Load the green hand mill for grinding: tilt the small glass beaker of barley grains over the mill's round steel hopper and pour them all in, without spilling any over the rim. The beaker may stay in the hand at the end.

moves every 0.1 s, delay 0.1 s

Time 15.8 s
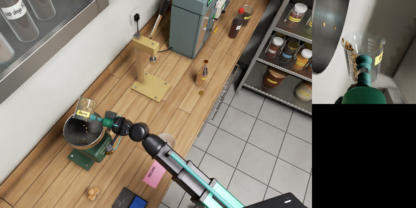C559 R441695353405500531482419444000e505701323

R499499496509500497500
R499500496509500497500
R499500496509500497500
R499500495509500498500
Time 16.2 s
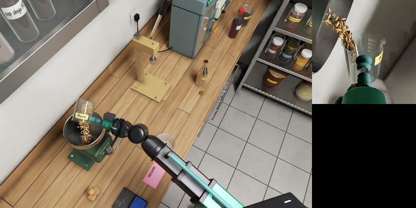C559 R440695351405500531479427435000e505701321

R499500496508500498500
R499500497505500498500
R499500499503500499500
hold
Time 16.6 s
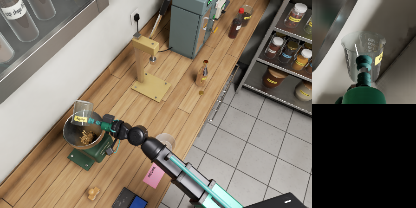C559 R439695350405500531477435428000e504701320

hold
hold
hold
R501496500496500501500
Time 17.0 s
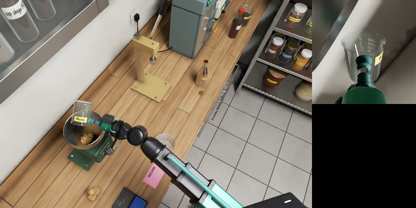C559 R439695350405500531477435427000e504701320

R502492499492500503500
R504487499487500505500
R507484498483500506500
R514482496481500506500
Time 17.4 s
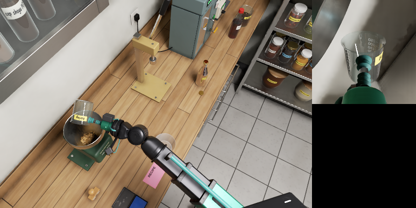C559 R440692350405500530480425437000e506697320

R521481493480501506500
R529484490481501506500
R535487488481500507500
R538492488481500507500
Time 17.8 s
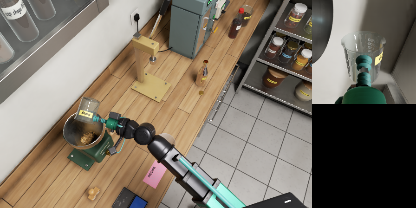C559 R450684347405500531487409461000e516692316

R537495488481500507500
R530497490481500506500
R521499493480500507500
R511499497474500509500
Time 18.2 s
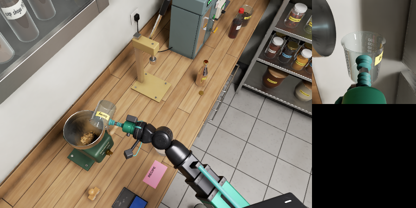C559 R464683342405500531496401487000e528692311

R504500499468500510500
R500500500461500512500
R499500500456500514500
R499500501453500516500
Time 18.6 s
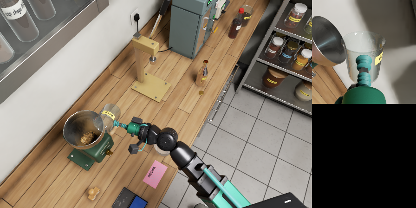C559 R466683341405500530511407535000e529692311

R500500501452500516500
R500500500455501514500
R500499499460500512500
R500499500470500510500
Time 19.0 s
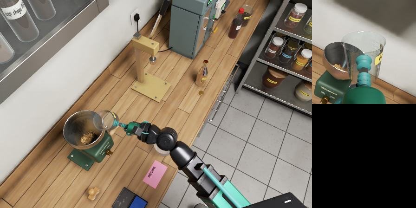C559 R466683342405500531527451583000e529691311

R501500501479500507500
R500500500489500504500
R500500499
R500500500499500500500
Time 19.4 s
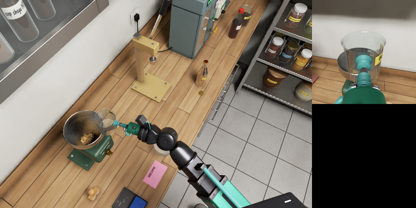C559 R466683342405500530530476592000e529692311

hold
hold
hold
hold
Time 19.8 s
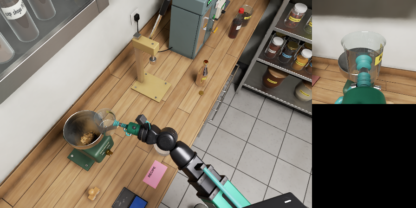C559 R466683342405500530530477593000e529692311

hold
hold
hold
hold
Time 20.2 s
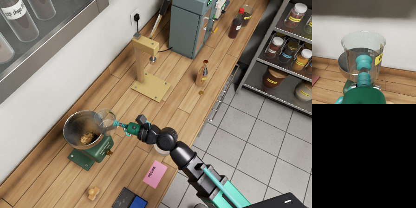C559 R466683342405500530530477593000e529692311

hold
hold
hold
hold
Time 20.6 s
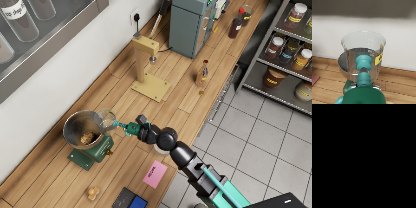C559 R466683342405500530530477593000e529692311

done
